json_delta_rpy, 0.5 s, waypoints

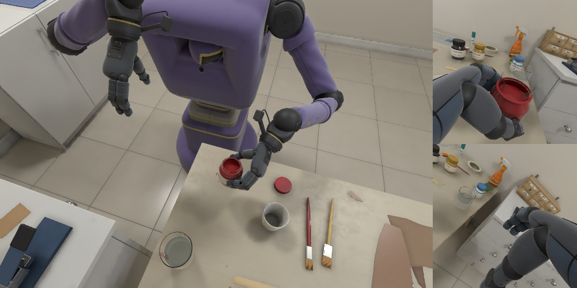R 538 -26 297, 0 0 -100, 100 0 0, 83, tips 17 -11 104, 26 92 107, 7 92 107. L 571 224 118, 33 -77 -54, -92 -39 -1, 53, tips 17 -5 106, 26 -74 107, 7 -75 107. Camera 841 268 649, -54 -17 -83, -31 95 0

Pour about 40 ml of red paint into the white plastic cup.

{"right": {"position": {"x": 0.0, "y": 0.2, "z": 0.1}}, "left": {"position": {"x": 32.6, "y": 82.6, "z": 8.4}, "rotation": {"roll": 11.6, "pitch": -5.1, "yaw": 0.4}, "grip": 0.47, "thumb": {"thumb_x": 1.7, "thumb_y": -31.3, "thumb_z": -5.7}, "index": {"index_x": 0.0, "index_y": 21.7, "index_z": -4.9}, "middle": {"middle_x": 0.0, "middle_y": 11.7, "middle_z": -1.9}}}
